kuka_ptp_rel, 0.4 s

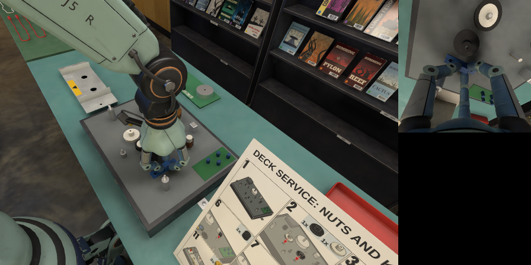R joints 9 -3 134 3 38 -7, 293 -50 867, 1 0 -100, 100 -8 1, 14, tips 0 -16 145, 13 7 145, -13 7 145. Torso joints 155. Base. Camera 138 -286 1295, 49 45 -75, 72 -69 6

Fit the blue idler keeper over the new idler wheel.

PTP_REL {A1 0.03, A2 -0.76, A3 -0.39, A4 -0.06, A5 1.16, A6 0.05}
GRIP(0.0)
